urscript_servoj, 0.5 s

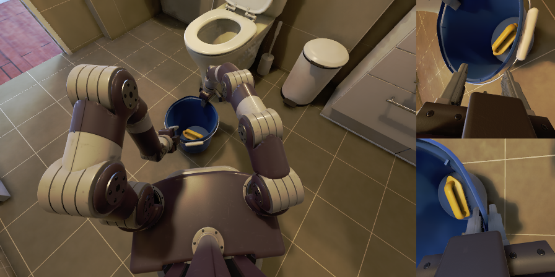R joints -10 66 14 49 17 47 -52, 601 -44 233, 5 22 -97, 78 -61 -10, 13. L joints -11 5 54 129 -7 -51 -76, 368 106 313, 64 -22 -73, -75 -1 -66, 58. Torso joints 117. Camera 4 -6 972, 45 -4 -89, -10 -100 0
servoj([-0.1794, 1.1581, 0.2383, 0.8633, 0.2893, 0.8136, -0.9093]) # right
rq_move(219) # right
servoj([-0.1984, 0.0908, 0.9409, 2.2431, -0.1204, -0.8839, -1.3310]) # left
rq_move(98) # left
set_torso([0.117])

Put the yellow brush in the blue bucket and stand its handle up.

servoj([-0.1797, 1.1580, 0.2384, 0.8632, 0.2873, 0.8135, -0.9121]) # right
rq_move(232) # right
servoj([-0.3275, 0.2083, 1.0612, 2.1360, -0.1707, -1.0444, -1.2174]) # left
